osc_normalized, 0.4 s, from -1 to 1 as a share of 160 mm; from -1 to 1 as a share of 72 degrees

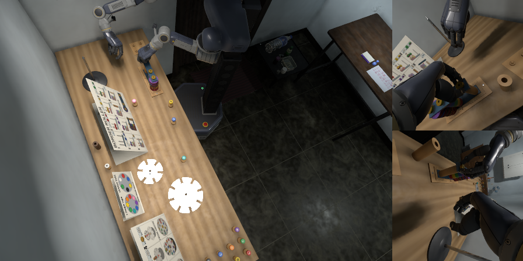R 583 -8 134, 25 43 -86, -86 50 0, 32, tips 15 23 124, 24 70 125, 6 71 126, -10 40 66, -22 39 60. L 397 23 136, 0 -1 -100, -97 -26 0, 14, tips 17 -32 124, 24 -61 126, 5 -61 124, -10 -43 55, -22 -42 50. Base. Camera 304 948 1393, -14 -34 -93, -99 6 13

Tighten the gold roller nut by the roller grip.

[0.000, 0.000, 0.000, 0.000, 0.000, 0.000, 0.33, 0.000, 0.000, 0.000, 0.000, 0.000, 0.000, 0.000, 0.000, 0.000, 0.000, 0.000, 0.000, 0.000, 0.000, 0.000, 0.000, 0.000, 0.000, 0.000, 0.000, 0.000, 0.63, 0.027, 0.200, 0.083, 0.017, -0.129, 0.045, -0.002, -0.087, 0.031, 0.000, 0.000, 0.000, 0.000, 0.000, 0.000, 0.000, 0.000, 0.000]
